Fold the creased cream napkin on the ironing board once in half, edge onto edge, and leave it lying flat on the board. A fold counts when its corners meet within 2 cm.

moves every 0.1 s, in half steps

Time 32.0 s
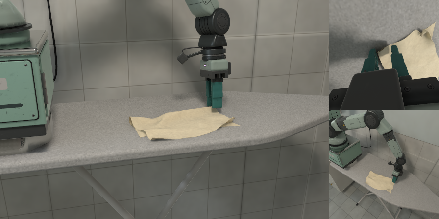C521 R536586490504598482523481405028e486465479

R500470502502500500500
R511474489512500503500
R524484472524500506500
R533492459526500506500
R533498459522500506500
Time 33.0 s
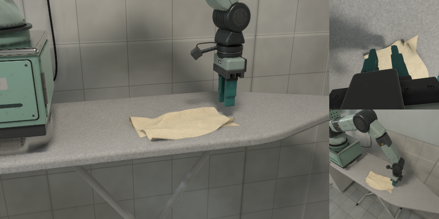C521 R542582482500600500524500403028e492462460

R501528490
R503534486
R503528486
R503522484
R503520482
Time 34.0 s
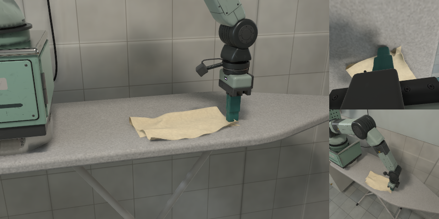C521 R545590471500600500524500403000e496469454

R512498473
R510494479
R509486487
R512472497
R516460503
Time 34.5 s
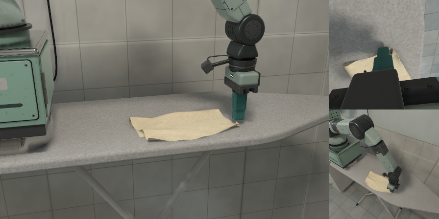C521 R548587467500600500524500403000e496468450

R519456512
R519460514
R513474511
hold
hold
hold
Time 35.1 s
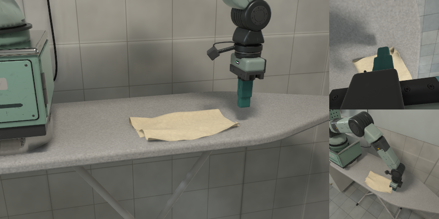C521 R551579469500600500524500403000e495464451

R463496491
R427490484
R407486481
R407490481
R407494481
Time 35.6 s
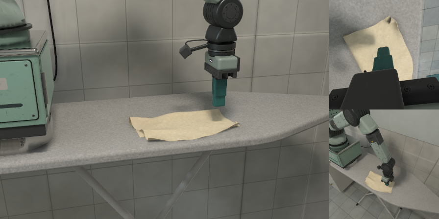C521 R532577465501600500524500403000e489452450

R409496481
R407498479
R409500481
R409502481
R411506481
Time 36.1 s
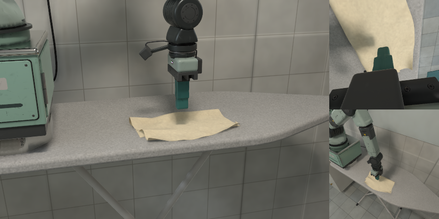C521 R508577460501600500524500403000e483442451

R415508481
R423510484
R451506488
hold
R498500500
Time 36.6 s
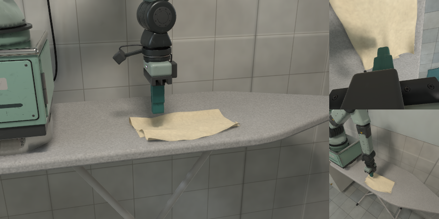C521 R496579457501600500524500403000e481440453

hold
R500504502
R496516504
R489530507
R487536509
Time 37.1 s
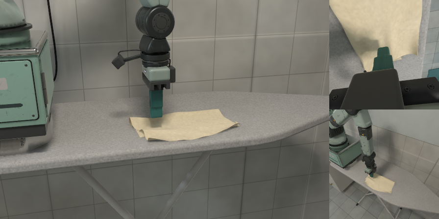C521 R494583459500600500524500403000e482442455

R489534511
R491530509
R494526506
R496522504
R496518504
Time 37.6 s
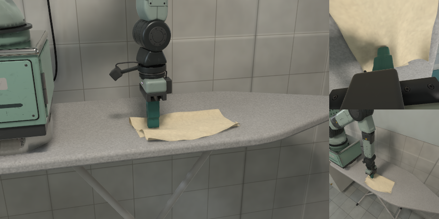C521 R492590460500600500524500403000e486449459

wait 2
R500502500
hold
R498502502
R495502508
R493502515
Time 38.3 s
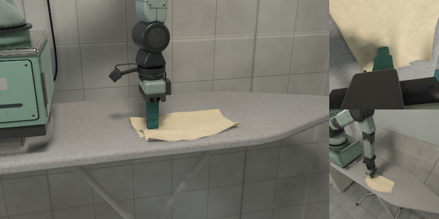C521 R492591461500600500524500403000e486450460

R490502519
R490500519
R490500521
R492502521
R490502523
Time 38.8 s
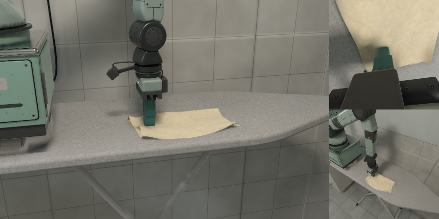C521 R490591466500600500524500403000e485450465

R488500525
R493496517
R498488506
R502472494
R505456486
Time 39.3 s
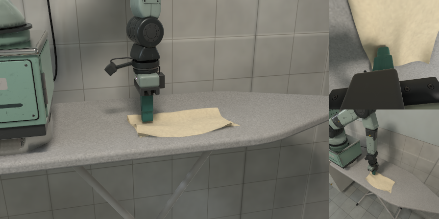C521 R488588469500600500524500403000e482448467

R510448471
R515450461
R512468471
hold
hold
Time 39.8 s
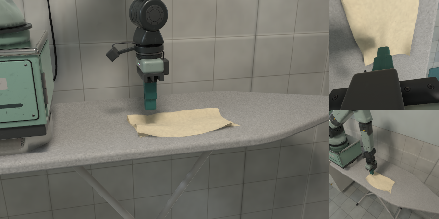C521 R491578463500600500524500403000e479439459

hold
R502476500498500504540
R506450498497500510540
R512432497497500512540
R513426493497500514540e466456453
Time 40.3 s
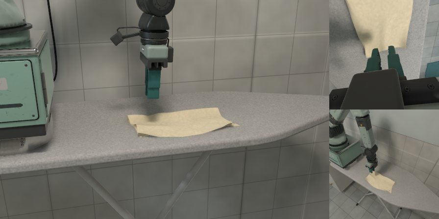C521 R492568462494600499524500403025e474433455

R515420493497500516500
R519416493495500518500
R521414494495500518500
R521410492494500520500
R521410492496500520500
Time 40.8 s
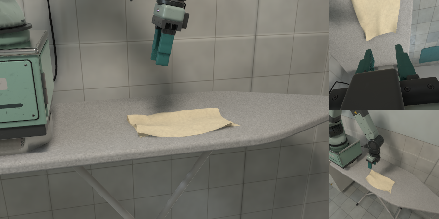C521 R497545460479598494524500403043e465423446

R521416494497500518500
R512448495497500512500
R506480498
hold
hold
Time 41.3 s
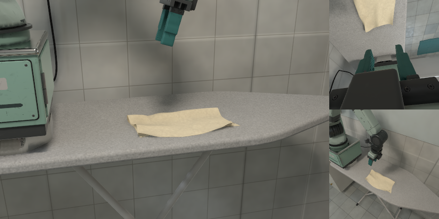C521 R499536459472596493524500403043e462421445

hold
hold
hold
hold
hold
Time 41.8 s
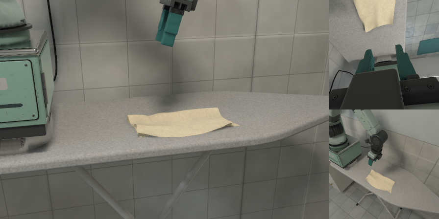C521 R499536459472596493524500403043e462421445

hold
hold
hold
hold
hold
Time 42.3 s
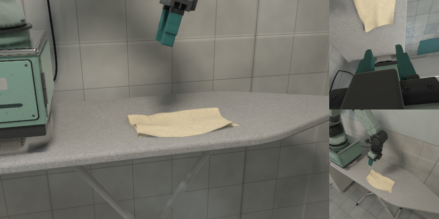C521 R499536459472596493524500403043e462421445

done
